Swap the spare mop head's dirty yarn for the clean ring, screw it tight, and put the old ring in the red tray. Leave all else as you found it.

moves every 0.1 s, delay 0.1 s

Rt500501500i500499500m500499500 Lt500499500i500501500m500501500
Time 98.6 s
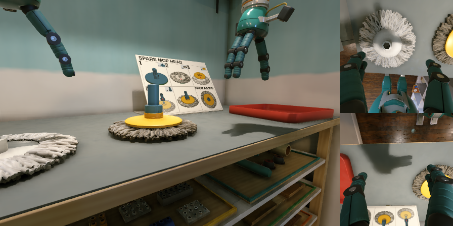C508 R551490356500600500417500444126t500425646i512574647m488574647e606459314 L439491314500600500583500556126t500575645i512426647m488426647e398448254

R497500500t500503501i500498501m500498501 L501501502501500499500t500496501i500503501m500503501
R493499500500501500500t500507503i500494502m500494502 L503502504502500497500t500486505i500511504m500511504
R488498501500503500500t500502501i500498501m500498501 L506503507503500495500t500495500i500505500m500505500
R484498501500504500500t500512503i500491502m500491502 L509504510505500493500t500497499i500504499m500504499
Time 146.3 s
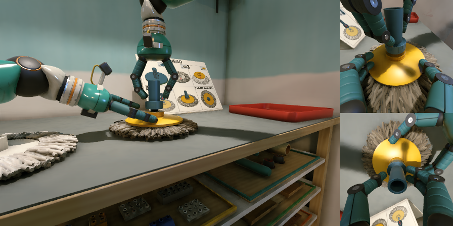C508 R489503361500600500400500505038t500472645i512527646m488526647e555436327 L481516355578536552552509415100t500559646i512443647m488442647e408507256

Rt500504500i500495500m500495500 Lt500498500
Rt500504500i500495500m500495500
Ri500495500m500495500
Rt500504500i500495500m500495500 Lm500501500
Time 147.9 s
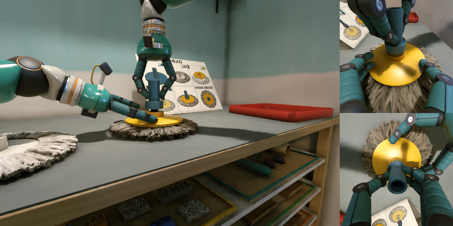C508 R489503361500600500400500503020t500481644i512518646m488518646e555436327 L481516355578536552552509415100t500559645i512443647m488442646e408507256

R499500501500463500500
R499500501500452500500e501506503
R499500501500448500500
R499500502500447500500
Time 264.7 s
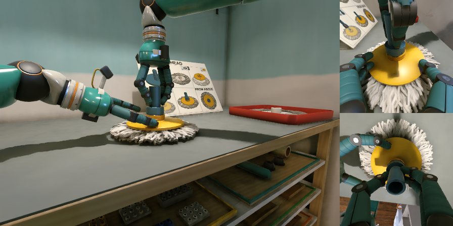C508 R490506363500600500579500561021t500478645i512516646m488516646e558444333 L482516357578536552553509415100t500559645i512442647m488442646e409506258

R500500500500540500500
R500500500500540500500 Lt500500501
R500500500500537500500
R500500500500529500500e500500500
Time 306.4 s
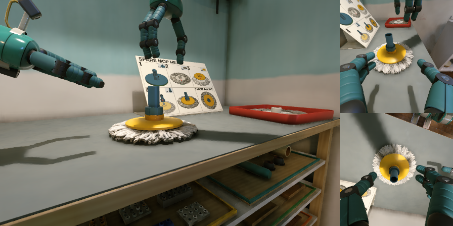C508 R500478350500600500438500421087t500447646i512551647m488552646e570431325 L460493333577538552552510415092t500556645i512446647m488446647e385496238

R506494493 L496495493
R504496496 L497497496
L499499498
R500500499
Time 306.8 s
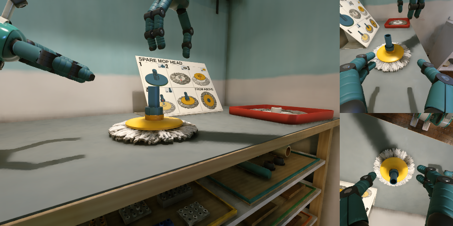C508 R502475348500600500438500421089t500446646i512552647m488553647e572431325 L458492331577538552552510415092t500556645i512446647m488446647e384495237

hold
hold
hold
hold
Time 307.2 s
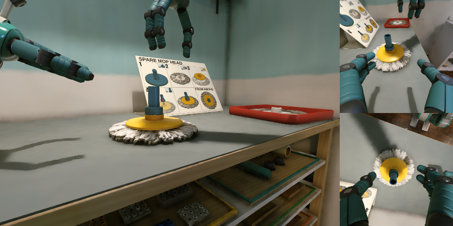C508 R502475348500600500438500421089t500446646i512553647m488553647e572431325 L458491330577538552552510415092t500556645i512446647m488446647e384495237

hold
hold
hold
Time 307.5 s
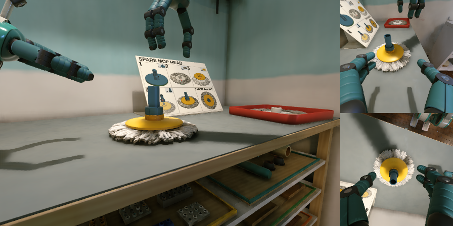C508 R502475348500600500438500421089t500446646i512553647m488553647e572431325 L458492330577538552552510415092t500556645i512446647m488446647e384495237

hold
hold
hold
hold
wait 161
done
